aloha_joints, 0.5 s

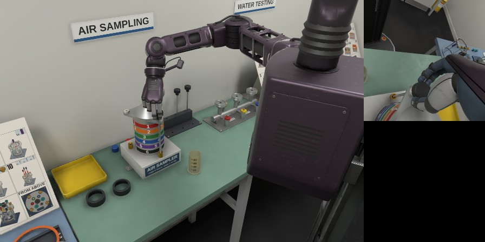R joints 93 48 -102 92 118 -73 -76, 466 -165 1026, 6 -16 -99, -39 91 -17, 26, tips 13 20 105, 20 58 105, 5 58 105, -8 34 55, -18 33 50. Torso joints 744. Base. Camera 47 478 1487, 39 -75 -54, -88 -47 1
[1.623, 0.845, -1.773, 1.607, 2.066, -1.269, -1.328, 0.32, 0.013, 0.020, 0.105, 0.020, 0.058, 0.105, 0.005, 0.058, 0.105, -0.008, 0.034, 0.055, -0.018, 0.033, 0.050, 0.744, 0.000, 0.000, 0.000]

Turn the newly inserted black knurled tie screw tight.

[1.626, 0.856, -1.775, 1.629, 2.051, -1.241, -1.273, 0.09, 0.015, 0.041, 0.099, 0.018, 0.047, 0.103, 0.005, 0.049, 0.102, -0.008, 0.034, 0.052, -0.018, 0.033, 0.046, 0.744, 0.000, 0.000, 0.000]
